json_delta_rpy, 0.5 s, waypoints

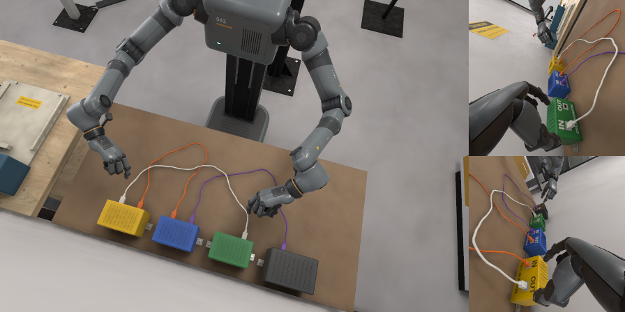R 711 -247 158, 56 10 -82, 21 94 26, 38, tips 16 9 124, 27 83 125, 6 44 72, -13 40 65. L 687 268 160, 57 -4 -82, -31 92 -26, 39, tips 16 -8 124, 27 -85 125, 6 -43 73, -13 -40 65. Base. Camera 883 188 1085, -36 -7 -93, -31 95 5

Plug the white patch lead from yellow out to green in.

{"right": {"position": {"x": -38.1, "y": -13.0, "z": 39.0}, "rotation": {"roll": -0.1, "pitch": 5.7, "yaw": 0.1}, "grip": 0.45, "thumb": {"thumb_x": 0.4, "thumb_y": -4.2, "thumb_z": -0.5}, "index": {"index_x": 0.4, "index_y": 4.1, "index_z": -0.2}, "middle": {"middle_x": 0.0, "middle_y": -0.2, "middle_z": 1.7}, "ring": {"ring_x": 0.0, "ring_y": -0.1, "ring_z": 1.5}}, "left": {"position": {"x": -39.5, "y": 17.5, "z": 37.5}, "rotation": {"roll": -0.8, "pitch": 6.3, "yaw": -0.2}, "grip": 0.46, "thumb": {"thumb_x": 0.1, "thumb_y": 3.7, "thumb_z": -0.2}, "index": {"index_x": -0.3, "index_y": -3.0, "index_z": -0.4}, "middle": {"middle_x": 0.0, "middle_y": -0.4, "middle_z": 1.2}, "ring": {"ring_x": -0.1, "ring_y": -0.2, "ring_z": 1.6}}, "base": {"forward": 0.1, "left": 0.0, "turn_left": 0.0}}
